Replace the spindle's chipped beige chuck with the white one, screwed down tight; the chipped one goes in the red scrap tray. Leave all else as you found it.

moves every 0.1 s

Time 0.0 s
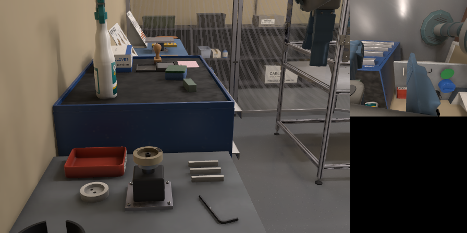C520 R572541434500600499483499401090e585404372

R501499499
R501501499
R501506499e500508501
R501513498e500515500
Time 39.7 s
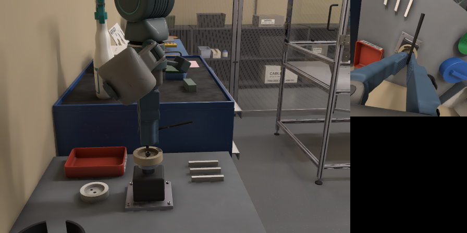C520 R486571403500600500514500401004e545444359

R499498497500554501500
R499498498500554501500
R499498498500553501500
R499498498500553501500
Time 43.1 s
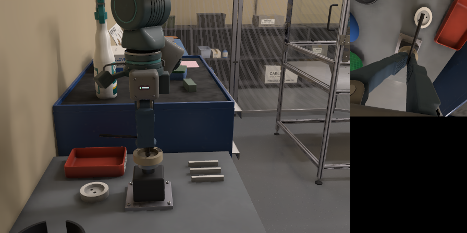C520 R484575404500600500489500599004e542447361

R500500498500482500500
R500500498500464500500
R500500497500453500500
R500500497500449501500
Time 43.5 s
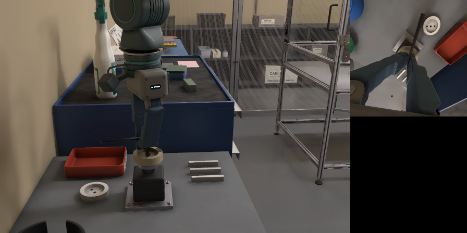C520 R484575403501600500448500585004e542447361

R500500497500446501500
R501500497501446500500
R501500497501446500500
R501500497500446500500
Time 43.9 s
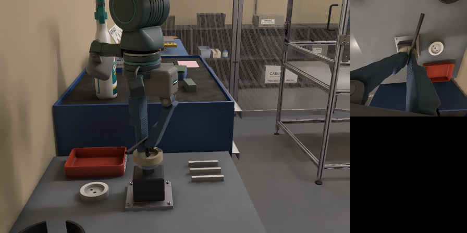C520 R484575403501600501403500523004e542446360

R502500498499445500500
R502500498499445500500
R502500498500446500500
R502500499500446500500
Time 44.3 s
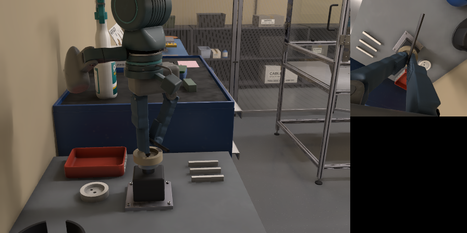C520 R485575402500600501415501447004e543446360

R502500499500446500500
R502500499499446500500
R502500500500446500500
R502500500500446499500
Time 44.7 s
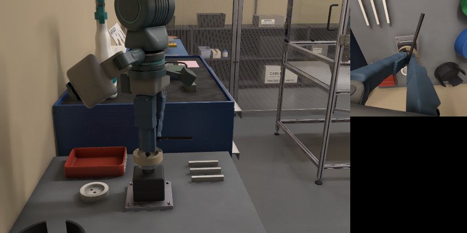C520 R485575402499600500479500402004e543446360

R501500500500446499500
R501500500500446499500
R501500500500446500500
R500500500500446500500
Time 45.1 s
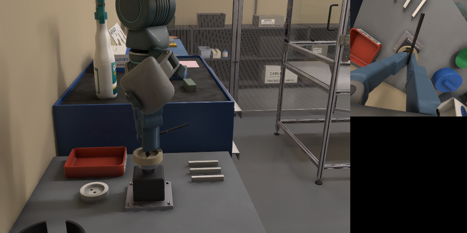C520 R486575403499600500555500416004e543446360

R500500500501446499500
R500500500501446499500
R499500500501446500500
R499500500500446500500
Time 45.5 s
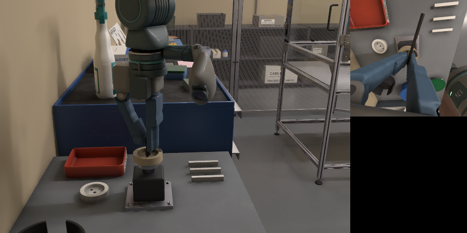C520 R485575404500600500598500480004e543446361

R499500500501446500500
R499500500501447500500
R499500499501455500500
R499500499501466500500
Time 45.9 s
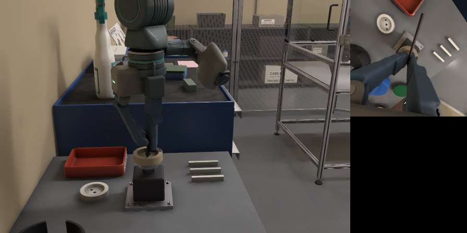C520 R485574404500600500586501552004e543446361

R499500499501481500500
R500500499
hold
R500500499500499500500
